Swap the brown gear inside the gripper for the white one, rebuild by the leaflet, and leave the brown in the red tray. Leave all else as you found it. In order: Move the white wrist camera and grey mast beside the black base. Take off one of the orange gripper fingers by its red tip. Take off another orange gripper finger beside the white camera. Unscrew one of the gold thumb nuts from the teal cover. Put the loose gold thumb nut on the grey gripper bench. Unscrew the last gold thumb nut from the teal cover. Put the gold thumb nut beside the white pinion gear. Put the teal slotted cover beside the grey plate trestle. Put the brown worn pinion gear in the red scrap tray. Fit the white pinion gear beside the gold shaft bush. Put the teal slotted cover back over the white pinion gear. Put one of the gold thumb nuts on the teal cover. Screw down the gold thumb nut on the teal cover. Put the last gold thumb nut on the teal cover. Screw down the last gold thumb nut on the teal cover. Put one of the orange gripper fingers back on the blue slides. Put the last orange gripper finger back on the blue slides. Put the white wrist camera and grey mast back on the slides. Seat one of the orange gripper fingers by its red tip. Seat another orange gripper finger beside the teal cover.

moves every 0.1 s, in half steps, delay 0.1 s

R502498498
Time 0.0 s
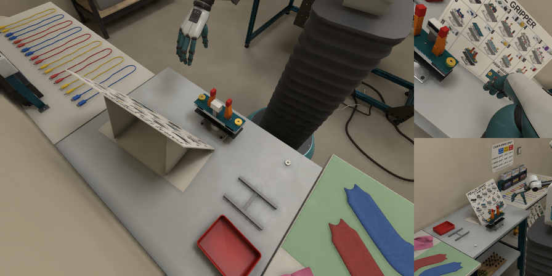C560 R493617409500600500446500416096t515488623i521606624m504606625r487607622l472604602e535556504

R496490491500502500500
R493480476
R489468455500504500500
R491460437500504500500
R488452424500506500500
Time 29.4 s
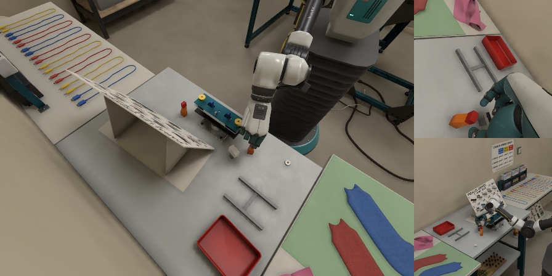C560 R540635330500600500478500402023t515521625i515573626m507544570r490541563l479540557e585623411

R464448535500534500500t500497500i500502500r500500502
R455460545500538500500r500500501
R454470549500540500500
R454480551502542500500
R456486550502542500500
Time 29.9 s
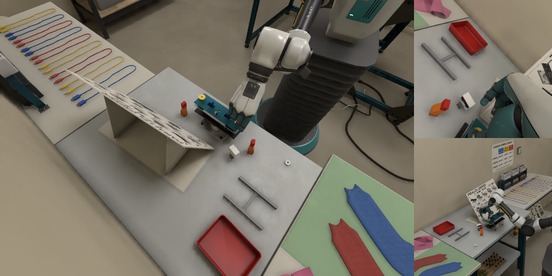C560 R531625339500600500450500413026t515519625i515575626m507544574r490541566l478539559e582621412

R456490550500544500500
R454494549500544500500
R450496548500542500500
R448496548502542500500
R450496548502542500500
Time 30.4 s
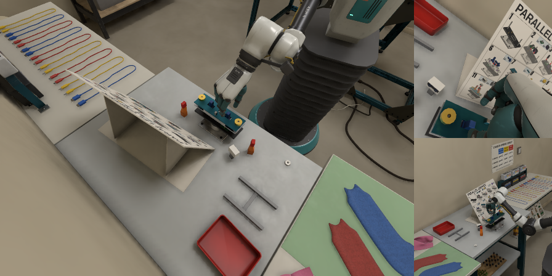C560 R519624351500600500423500436026t515518625i515575626m507544574r490541566l478539560e578623416

R450498550502542502500
R450500552500542502500
R447504556500542500500
R449506556500538500500
R452506553502534500500
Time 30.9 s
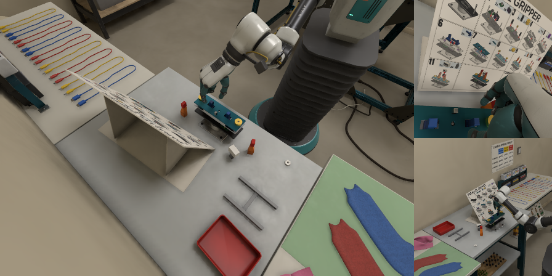C560 R506625363500600500406500467026t515518625i515575626m507544574r490541566l478539560e572623420

R460506544502526500500
R470504534500520500500
R484502519500510502500
R496498509
hold
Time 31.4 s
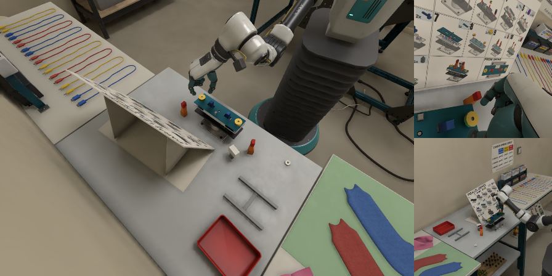C560 R497627372500600500401500484026t515518625i515575626m507544574r490541566l478539560e567624424

R504496501500500500500
hold
R502496500500504500500t500505499i500495499
R504496499500510500500t500511498i501489498m500499499r500500498l501500498
R506498499500518500500t500505499i500495499m499500500r500499500l501500500
R506502499500526500500t500510498i501491498m500500498r500500498l500501498
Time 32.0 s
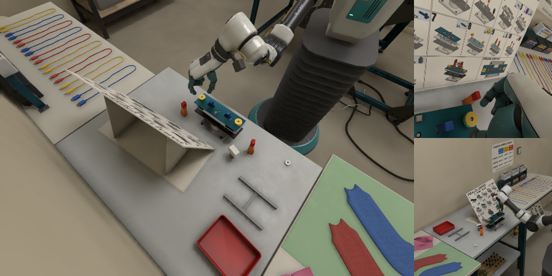C560 R498627371500600500401500488016t515525623i516568625m507544573r490541565l479539559e567623423

R504504501500532500500t499496501i499505501m500500501r500500501l500500501
R504506501500536500500
R504508501500532500500
R502510500500526500500
R502516500500516500500t501499500
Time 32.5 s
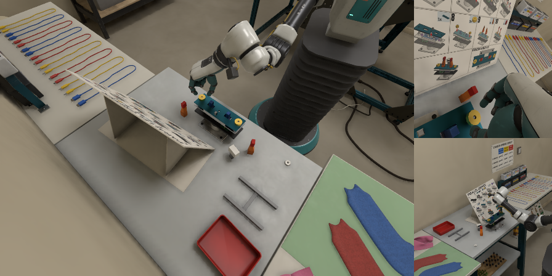C560 R498629371500600500401500511019t514523624i515571625m507543574r490540566l479539559e569621420

R503522503
R505520503t501505500i500495500
Rt500504500
Rt500504500i500495500
R502496500t500503500i500496500
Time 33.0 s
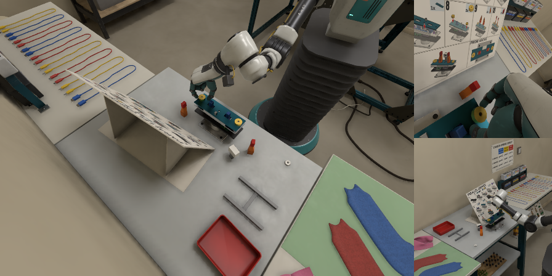C560 R498634372501600500402501518016t515525624i515568625m507543574r490540566l479539559e570622420

R502496500500476500500t500503500i500499500
R502496500500432500500t500501500i501496499
R502496502500394500500t500507498i501490497m500500498r500500498l500500498
R503496503500376500500t501515496i503482495m500500497r500500497
R503496503498372500500t501518495i503480494m500500497l501500497
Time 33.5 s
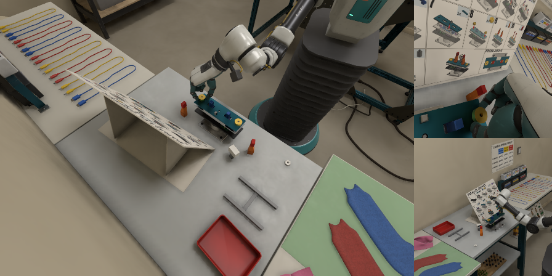C560 R498634371501600501402501482010t516529624i515565625m507543574r490540565l479539559e568627427

R504496501498372500500m500500497r500500497l501501497
R506496501498372500500m500500497r500500497
R506496501498372500500m500500497l500500498
R506496501498378498500m500500497r500500497l500500498
R504496501498388498500t501514496i502483495m500500497l500500498
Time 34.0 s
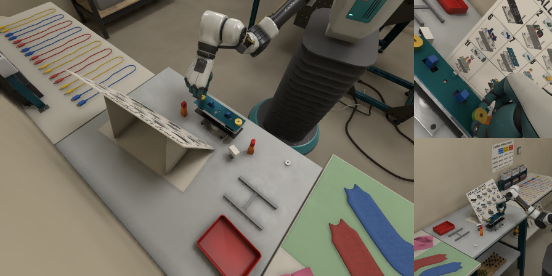C560 R498634372499600501467501406008t515531624i515564625m507544569r490540561l479540555e553625444

R504496501498400498500t501510497i502488496
R504496501498436500500t501504499i501496499m500500501r500500501l500500501
R506496499498478500500t500499500i500501500m500500502
R504496501500536500500t500498500i500504500
R504496501500580500500t500497500i500506500
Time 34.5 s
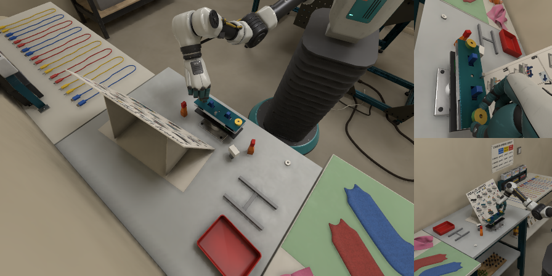C560 R498634371500600500531500405011t516528624i515564625m507544567r490540560l479540554e547612439

R504498501500608500500
R504496499500618500500t500498500r500500501
R502496498500624500500t500498500m500500503r500500502l500500502
R502496498500626502500m500500504l500500503
R502496500500628502500m499500505r500500502
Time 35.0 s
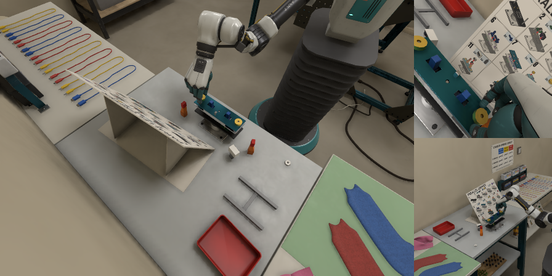C560 R498634371501600500452501412017t515525624i515570625m507544568r490540561l479540555e555626443

R502496500502626502500t500502500i500499500m499500504r500500504l500499504
R502496500502628500500t500504500i500496500
R504496501504626501500t500504500
R504494501504592501500t500504500i500496500
Rt500501500i500499500
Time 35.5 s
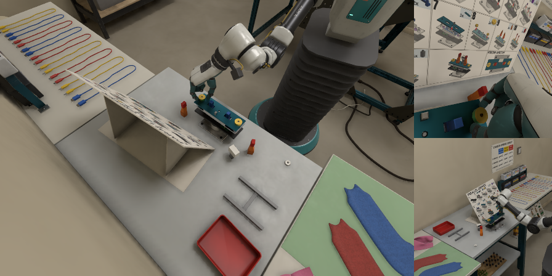C560 R498634371501600499400501498013t515527624i516567625m506543574r490540566l478539560e569626424

R502496502502480500500t500505498i500493498m500500499r500500499l501501498
R503496503500422500500t501511496i502486496m500500497r500500497l501500497
R503496503500386500500t501517495i502481494
R503494503500376500500m500500497r500500497l501500497
R502494500500372500500m500500497r500500497
